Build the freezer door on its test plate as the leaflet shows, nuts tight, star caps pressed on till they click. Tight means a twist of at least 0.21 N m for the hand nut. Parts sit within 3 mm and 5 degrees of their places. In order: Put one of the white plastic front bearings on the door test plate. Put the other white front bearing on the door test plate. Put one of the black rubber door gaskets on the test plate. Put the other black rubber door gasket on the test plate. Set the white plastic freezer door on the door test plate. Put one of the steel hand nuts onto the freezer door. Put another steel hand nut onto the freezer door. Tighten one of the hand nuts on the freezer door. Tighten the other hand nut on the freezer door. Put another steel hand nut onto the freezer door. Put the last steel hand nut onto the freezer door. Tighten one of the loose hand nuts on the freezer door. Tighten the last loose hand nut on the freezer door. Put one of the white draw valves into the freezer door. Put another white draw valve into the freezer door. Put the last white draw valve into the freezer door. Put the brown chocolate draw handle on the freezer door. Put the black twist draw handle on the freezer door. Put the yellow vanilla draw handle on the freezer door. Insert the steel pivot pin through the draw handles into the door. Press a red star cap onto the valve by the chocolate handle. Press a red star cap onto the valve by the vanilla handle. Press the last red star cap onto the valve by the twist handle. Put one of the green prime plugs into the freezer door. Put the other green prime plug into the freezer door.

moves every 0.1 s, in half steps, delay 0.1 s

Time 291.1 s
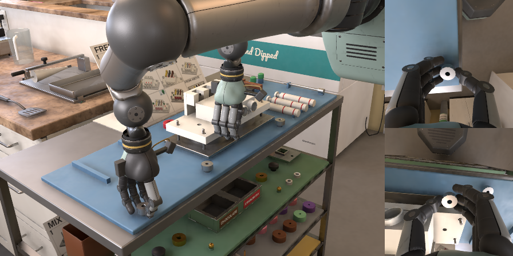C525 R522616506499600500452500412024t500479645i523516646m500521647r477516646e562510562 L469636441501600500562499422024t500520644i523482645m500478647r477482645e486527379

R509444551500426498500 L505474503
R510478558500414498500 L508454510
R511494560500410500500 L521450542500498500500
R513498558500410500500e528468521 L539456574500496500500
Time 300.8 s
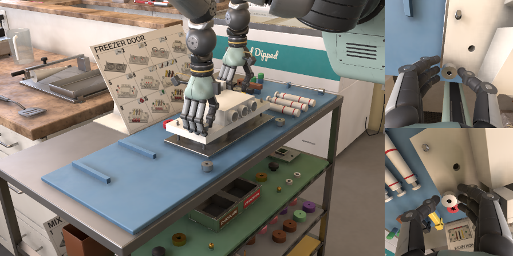C525 R534619580500600500427500432036t500472645i523525647m500526646r477525647e598513595 L503620509500600500543500590035t500527645i523475646m500474646r477475646e476508453

R502498500500382500500 L502498498500382500500
R502498498500382500500e486474489 L502498500500382500500e495518495
R500498498502382502500 L500500498500384500500
R501498496500382500500 L502498498500382500500
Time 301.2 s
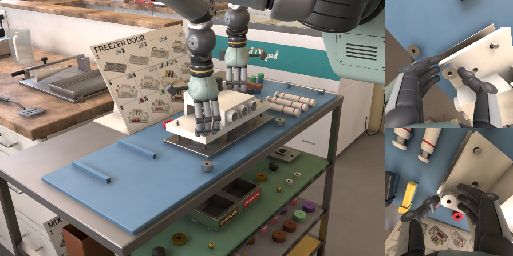C525 R533619580500600500509500400036t500472645i523525647m500526646r477525647e596508593 L504620509500600500456500590035t500527645i523475646m500474646r477475646e474513451

R502498498500384500500e483472484 L502498498500382500500e497518497
R502498500500384502500 L500498498500384500500
R502498498500386500500 L502500498500386500500
R502498498502388500500e492496492 L502500498500388500500e496518499
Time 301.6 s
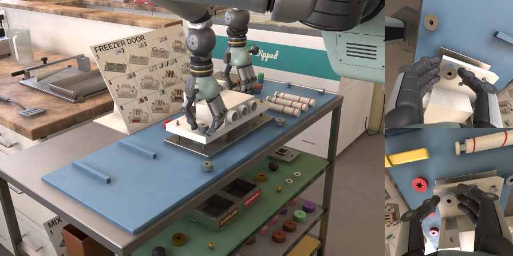C525 R533619580500600500583500444036t500472645i523525647m500526646r477525647e593501590 L504620509500600500402500522035t500527645i523475646m500474646r477475646e473517450

R500498498500388500500 L502498498500388500500
R502500500500388500500e498506502 L502496498500388500500e500510498
R502498500500388502500 L502498498500388500500e501492504
R504498499500388500500e500506502 L502500500500386500500
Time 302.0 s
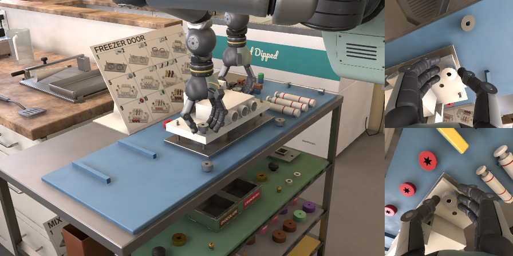C525 R533619580500600500597500525036t500472645i523525647m500526646r477525647e593501589 L504620509500600500419500441035t500527645i523475646m500474646r477475646e473518450

R502496498502388500500e500510502 L502500498500388500500
R502500498500388500500e498506500 L502500498500388500500e500500502
R500498498500388500500e498506502 L502498498502388500500e503488505
R500498498500386500500t500503500i500497500m500498500r500497500 L502496498502386500500t500498500i500502500m500502500r500502500
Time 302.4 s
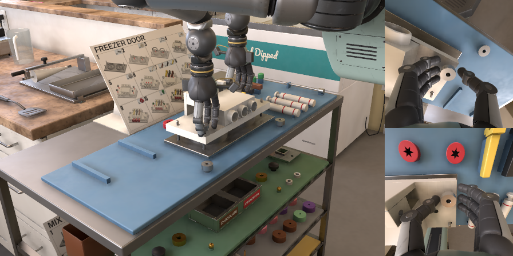C525 R534619580500600500554500584036t500472645i523525647m500526646r477525647e593502590 L504620509500600500481500402035t500527645i523475646m500474646r477475646e473519450

R502500498500384500500t500506500i500495500m500495500r500494500 L502498498500384500500t500495500i500504500m500505500r500505500e498512500
R503498497500398500500i500495500 L500500498500398500500
R502498498500442500500t500506500i500495500m500495500r500494500 L500498500500442500500t500495500i500504500m500504500r500505500
R502498498500482500500i500496500m500495500 L500500498500482500500t500495500i500504500m500505500r500504500
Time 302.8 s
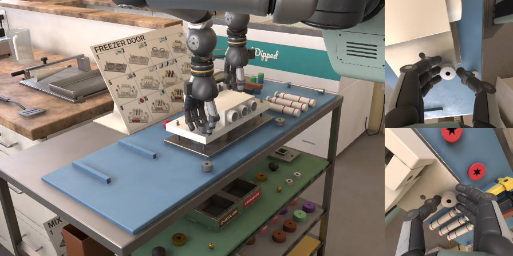C525 R534619580500600500469500595027t500477645i523521647m500522646r477520647e591498587 L503620509499600500564501423028t500523645i523478646m500478646r477479646e473520449

Rt500503499i500499500m500499500r500499500 Lt500499500i500499500m500501500r500499500
Rt500506498i500499499m500498499r500499499 Lt500497499i500499500m500501500r500500499
R502500498500516502500t500507497i500499499m500497499r500499499 L502498498500516500500t500495498i500501499m500503499r500502499
R500500500500560500500t500508497i500497499m500495498r500497499e516538522 L502498498500560500500
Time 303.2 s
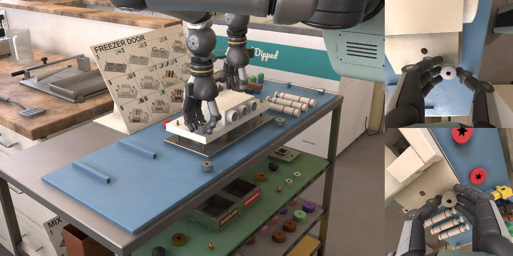C525 R534619579500600500467500595025t500479645i523518646m500522647r477517646e592498588 L503620509499600500565500424026t500521645i523479646m500478647r477481646e473520449

R500498500500600500500t500507498m500494499e524560532 L502500498500600500500t500495499i500503500m500505499e501484504
R502498500500614500500e522562530 L502498498500614500500
R502498500500616500500t500505499 L502498500500616500500r500501500
R502498500500618500500m500494498 L502498498500618500500t500496499i500501500m500507498r500502500
